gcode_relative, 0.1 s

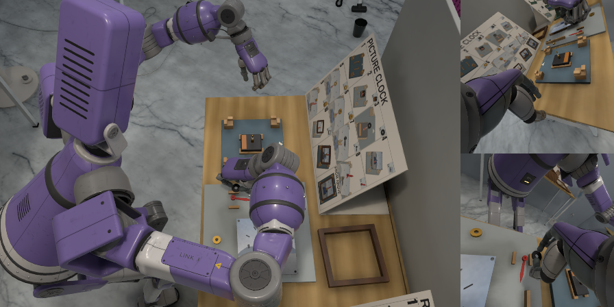R 393 -99 54, 0 0 -100, -72 70 0, 9, tips 18 30 107, 18 63 108, 6 44 65, -10 42 57. L 568 211 77, 0 0 -100, -32 95 0, 30, tips 15 -24 124, 21 -69 126, 4 -69 125, -12 -70 122. Base. Camera 241 -540 1043, 15 48 -86, 93 -36 -4

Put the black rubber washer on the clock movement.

T1 G91 G1 X4.1 Y5.2 Z1.4 A-0.3 B0.2 C-4.2 S0.0
T2 G91 G1 X0.0 Y0.0 Z0.0 A0.0 B0.0 C0.0 S30.4
